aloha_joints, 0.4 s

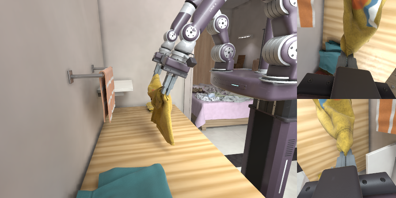R joints -4 19 1 124 1 14 -88, 469 -161 1100, 38 3 -93, 93 0 38, 5. L joints -10 9 30 103 -3 15 -78, 485 120 1077, 38 -5 -93, -93 -1 -38, 6. Torso joints 793. Base. Camera 636 711 1212, -13 -96 -26, -99 15 -3
[-0.169, 0.162, 0.516, 1.805, -0.052, 0.270, -1.357, 0.07, -0.065, 0.328, 0.017, 2.169, 0.024, 0.239, -1.537, 0.06, 0.793, 0.000, 0.000, 0.000]

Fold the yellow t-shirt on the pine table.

[-0.112, 0.013, 0.485, 1.887, -0.080, 0.267, -1.384, 0.05, -0.092, 0.232, -0.007, 2.195, 0.046, 0.225, -1.537, 0.00, 0.793, 0.000, 0.000, 0.000]
